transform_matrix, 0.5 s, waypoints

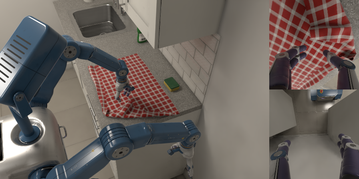R 659 -225 1014, 0 0 -100, 0 100 0, 126, tips 0 -75 146, 12 74 147, -12 74 147. L 560 299 968, 2 5 -100, -86 -51 -4, 44, tips 0 33 146, 12 -28 146, -12 -28 147. Camera 253 -686 2095, 25 65 -72, 93 -38 -2
right matrix: -1.000 0.000 -0.003 0.659 0.000 1.000 0.000 -0.225 0.003 0.000 -1.000 1.014; gripper: 0.126; thumb: 0.000 -0.075 0.146; index: 0.012 0.074 0.147; middle: -0.012 0.074 0.147
left matrix: 0.507 -0.862 0.017 0.560 -0.861 -0.506 0.048 0.299 -0.033 -0.039 -0.999 0.968; gripper: 0.044; thumb: 0.000 0.033 0.146; index: 0.012 -0.028 0.146; middle: -0.012 -0.028 0.147

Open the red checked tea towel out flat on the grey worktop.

right matrix: -1.000 0.000 -0.001 0.659 0.000 1.000 0.000 -0.225 0.001 0.000 -1.000 1.014
left matrix: 0.268 -0.963 0.018 0.553 -0.962 -0.266 0.052 0.295 -0.045 -0.031 -0.998 0.930; gripper: 0.041; thumb: 0.000 0.030 0.146; index: 0.012 -0.028 0.147
